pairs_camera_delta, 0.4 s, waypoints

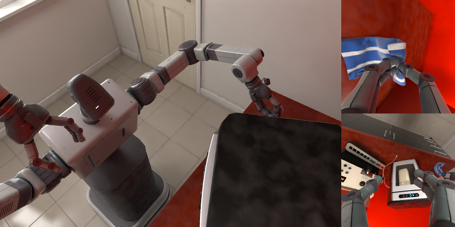R -253 94 603, 55 65 53, 36 -76 55, 69, tips 0 -44 146, 12 43 146, -12 43 147. L 423 2 1010, 60 77 22, 46 -11 -88, 0, tips 0 8 146, 12 -4 146, -12 -5 146. Camera 1868, -9 -62 -78

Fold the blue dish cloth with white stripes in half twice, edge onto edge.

R: position x=+0 y=+0 z=+0 grip=+1 thumb thumb_x=+0 thumb_y=+0 thumb_z=+0 index index_x=+0 index_y=+0 index_z=+0 middle middle_x=+0 middle_y=+0 middle_z=+0 | L: position x=+26 y=+19 z=-4 rotation rx=+4.6 ry=-4.5 rz=+3.1 thumb thumb_x=+0 thumb_y=-26 thumb_z=-15 index index_x=+0 index_y=+19 index_z=-10 middle middle_x=+0 middle_y=+20 middle_z=-10
